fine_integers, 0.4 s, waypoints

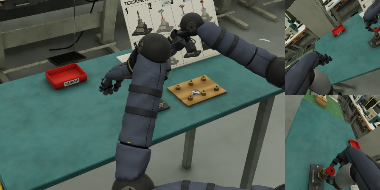R 700 1 113, -1 0 -100, 61 79 0, 11, tips 16 28 125, 15 64 126, 7 45 63, -10 42 56, -22 42 51. L 563 241 228, 0 0 -100, -100 0 0, 96, tips 15 12 123, 21 -106 124, 4 -106 125, -13 -107 122, -28 -104 102. Base. Camera -94 804 852, 60 -56 -58, -67 -74 3
69980,86,11279,-10192,-29642,-11,1081,1575,2841,12456,1536,6382,12557,682,4462,6327,-1039,4199,5601,-2193,4192,5094,56256,24089,22808,22207,-22210,-4,9600,1503,1197,12309,2111,-10565,12424,400,-10619,12530,-1256,-10691,12154,-2816,-10436,10223,0,0,0

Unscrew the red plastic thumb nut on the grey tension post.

70020,132,11591,-9842,-29784,-24,0,1606,4178,12106,1736,5035,12137,680,4467,6324,-1053,4207,5586,-2149,4193,5077,56215,24067,22839,22209,-22211,-4,9600,1503,1197,12309,2111,-10565,12424,400,-10619,12530,-1256,-10691,12154,-2816,-10436,10223,0,0,-2
